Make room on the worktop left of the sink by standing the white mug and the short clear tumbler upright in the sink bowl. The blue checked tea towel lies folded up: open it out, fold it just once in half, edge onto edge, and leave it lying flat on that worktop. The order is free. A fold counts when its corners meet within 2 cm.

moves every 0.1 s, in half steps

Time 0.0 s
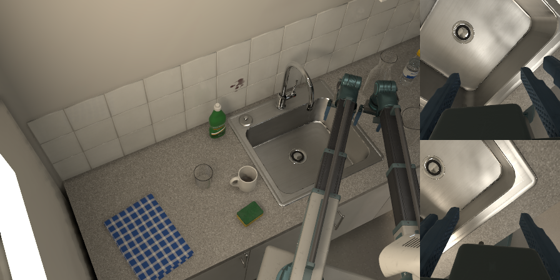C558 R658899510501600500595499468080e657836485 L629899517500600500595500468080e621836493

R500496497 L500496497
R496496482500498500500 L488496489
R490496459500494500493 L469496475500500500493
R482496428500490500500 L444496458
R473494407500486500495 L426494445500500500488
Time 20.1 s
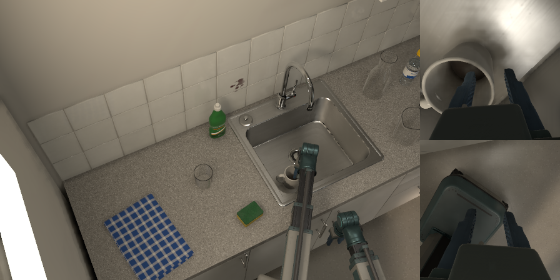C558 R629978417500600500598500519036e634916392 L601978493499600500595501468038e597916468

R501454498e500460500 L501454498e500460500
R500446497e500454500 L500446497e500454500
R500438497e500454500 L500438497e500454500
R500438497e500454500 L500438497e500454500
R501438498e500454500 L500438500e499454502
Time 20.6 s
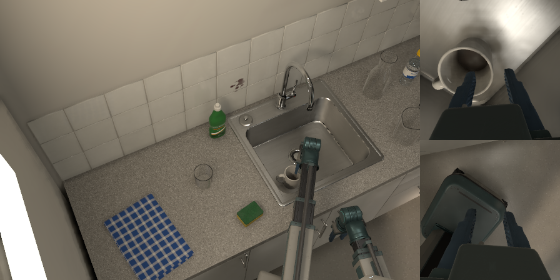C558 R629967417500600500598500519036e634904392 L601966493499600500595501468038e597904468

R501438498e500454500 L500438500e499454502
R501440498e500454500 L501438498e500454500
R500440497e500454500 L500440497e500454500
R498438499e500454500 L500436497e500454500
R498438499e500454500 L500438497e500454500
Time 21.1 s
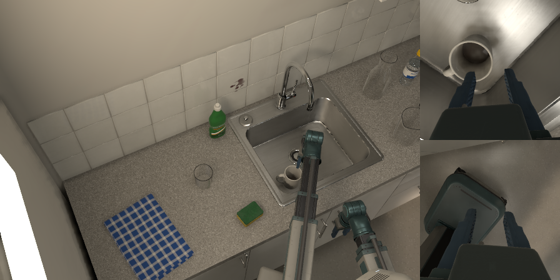C558 R629954417500600500598500519036e634891392 L601954493499600500595501468038e597891468

R501440498e500454500 L501438498e500454500
R501440498e500454500 L501440498e500454500
R501440498e500454500 L500438497e500454500
R500438497e500454500 L500438497e500454500
R500440497e500454500 L500438497e499454502
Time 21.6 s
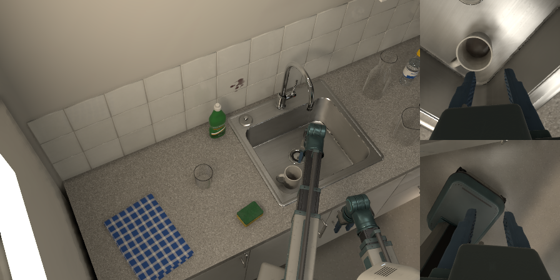C558 R629942417500600500598500519036e634879392 L601941493499600500595501468038e597879468

R500440497e500454500 L500438500e499454502
R501438498e500454500 L500438500e499454502
R501440498e500454500 L501438498e500454500
R500444497e500454500 L500444497e498454499
R500454497e500456500 L500454497e498456499
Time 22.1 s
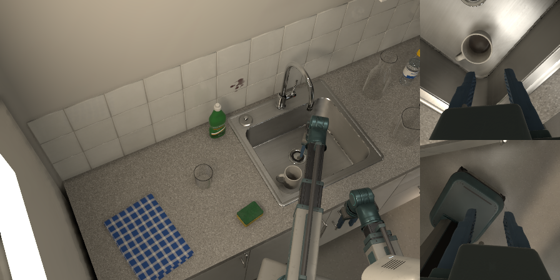C558 R629929417500600500598500519036e634866392 L601929493499600500595501468038e597866468

R500468497e500470500 L500468497e500470500
R501484498e500488500 L500484497e500488500
hold
L501498498
hold
R500498497
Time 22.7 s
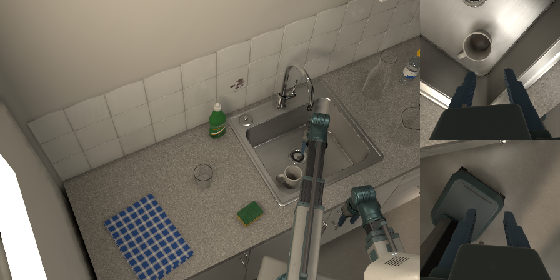C558 R629925417500600500598500519036e634862392 L601925493499600500595501468038e597862468

hold
L497498498
L486498502
L468498507
L447498512
L426498514
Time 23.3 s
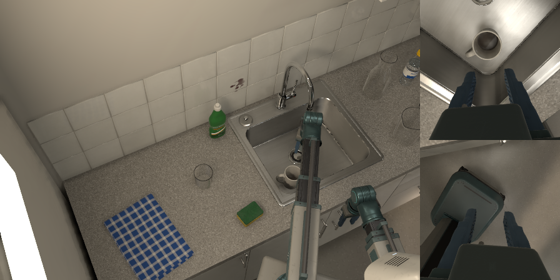C558 R629925417500600500598500519036e634862392 L593925495499600500595501468038e592862470

L406498514
L389498514500500500500
L373498512
L362498507
L352498500
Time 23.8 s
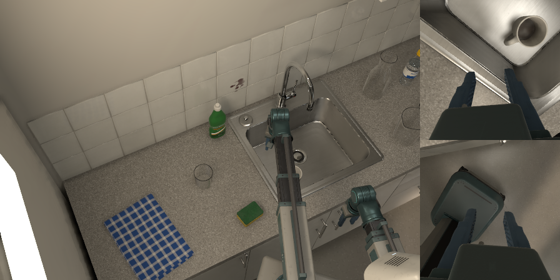C558 R629925417500600500598500519036e634862392 L561925499500600500595500468038e566862473

L344496491500500500500
L338498485
L338498475
L341496467
L352496460
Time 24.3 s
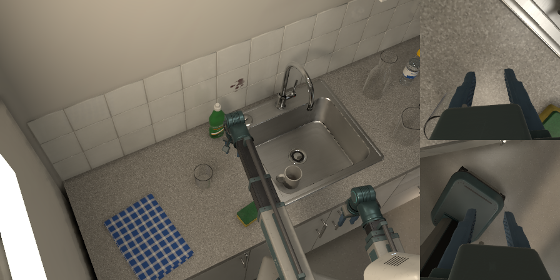C558 R629925417500600500598500519036e634862392 L519925494500600500595500468038e530862470

R501498498 L362496455
L376496453
L391496454
L408496456
L425496461
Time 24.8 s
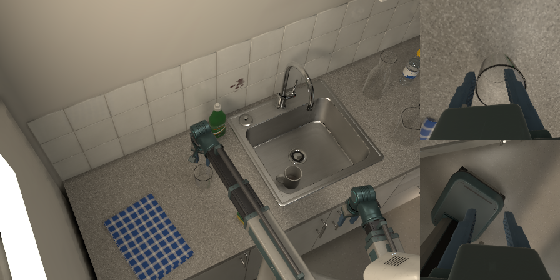C558 R629925417500600500598500519036e634862392 L489925483500600500595500468038e504862461

L443496469
L465496480
L485496490
hold
L502496497
hold
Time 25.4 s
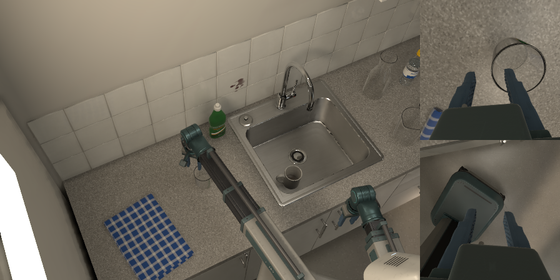C558 R629925417500600500598500519036e634862392 L483925479500600500595500468038e496862458

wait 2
R501500498 L501498498
R501508498e500510500 L501508498e497510500
R501524498e500526500 L501524498e497526500
R501542498e500540500 L501540498e500540500
R501550498e500546500 L501548498e500546500
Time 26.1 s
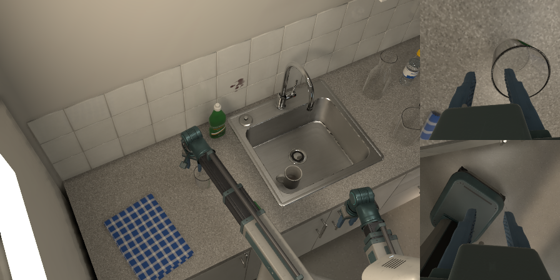C558 R629930417500600500598500519036e634867392 L483930479500600500595500468038e496867458

R502550497e500546500 L501550498e500546500
R502542497e500544500 L502542497e500544500
R501526498e500528500 L502526497e500528500
R501508498
L501496498
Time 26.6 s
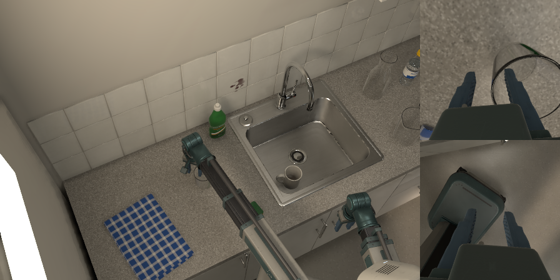C558 R629939417500600500598500519036e634876392 L483939479500600500595500468038e497876458

hold
hold
hold
L501496498500500500462
hold
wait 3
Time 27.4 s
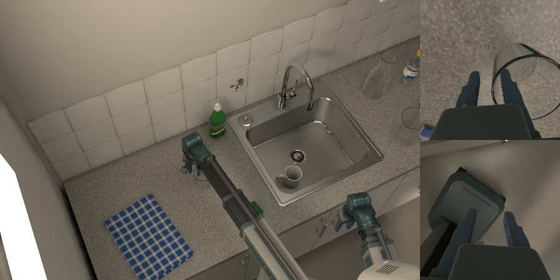C558 R629939417500600500598500519036e634876392 L483939479500600500595500468019e496876458

hold
hold
hold
hold
hold
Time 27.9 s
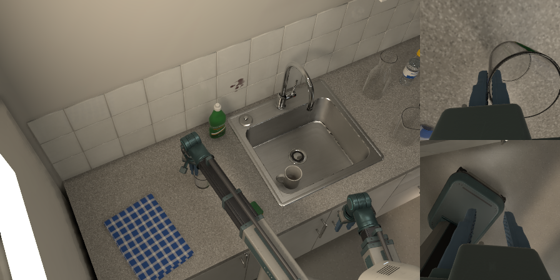C558 R629939417500600500598500519036e634876392 L483938479502600499594498467005e495876458

hold
R500494500 L499494502
R500482500e500482500 L499482502e510482497
R501464498e500468500 L500462500e508468496
R502448497e500456500 L502446497e501456498
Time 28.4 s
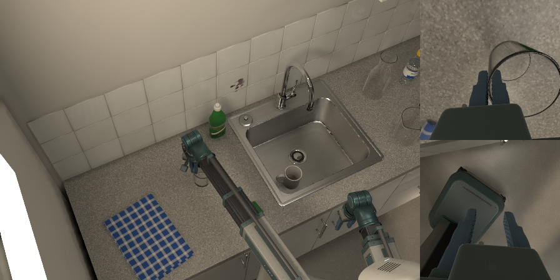C558 R629934417500600500598500519036e634873392 L483934479499600500595500468004e497873458

R502442497e500452500 L502438497e497452500
R501446498e500454500 L502444497e497454500
R501456498e500458500 L502454497e497458500
L501472498
R502492497
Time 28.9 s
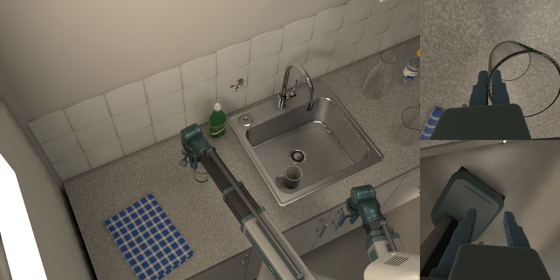C558 R629925417500600500598500519036e634862392 L483925479499600500595500468004e497862458

hold
hold
hold
L522496511
L546496525
L571496541
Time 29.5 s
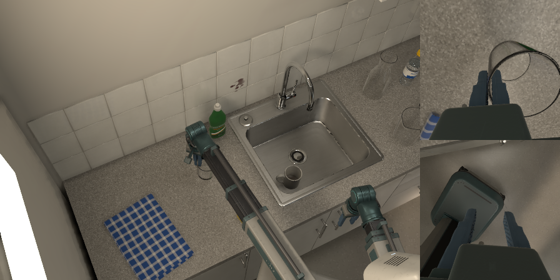C558 R629925417500600500598500519036e634862392 L488925483499600500595501468004e500862460

L587496550
L595496553
L598496553500500497500
L598496553
L596496554501500498500
